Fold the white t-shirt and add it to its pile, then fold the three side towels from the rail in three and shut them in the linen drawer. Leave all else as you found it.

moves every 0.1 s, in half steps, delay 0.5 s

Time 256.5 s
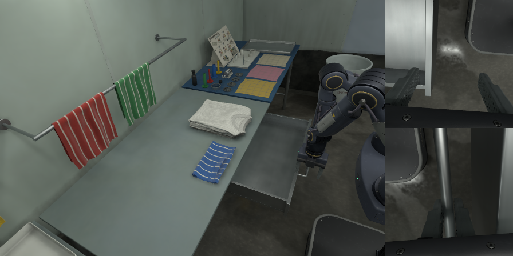C538 R631759478498600501412498548014e629622474 L602717427499600500587501451080e609589390

R511500489499502499500
R513498487
R511498489
R507498490
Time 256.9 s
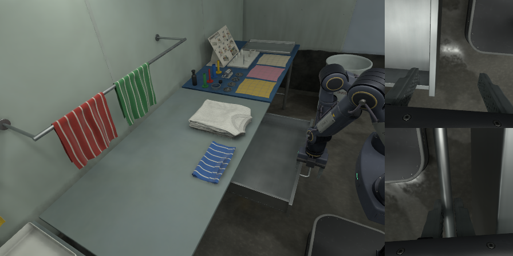C538 R633759476498600501412498548014e628622472 L602717427499600500587501451080e609589390

hold
hold
hold
R503498494
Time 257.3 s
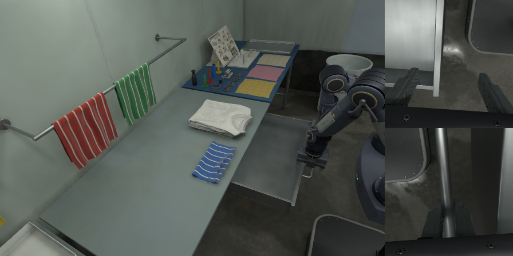C538 R635759475499600501412498548014e627623470 L602717427499600500587501451080e609589390

R507498490
R511498489
R513498487
R511498489
R511500489
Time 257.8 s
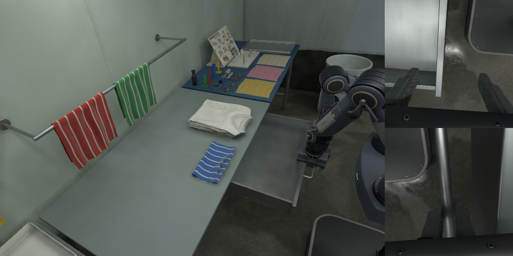C538 R636759475499600501412499548014e627623469 L602717427499600500587501451080e609589390

R511500489
R511500489
R511500489
R511500489
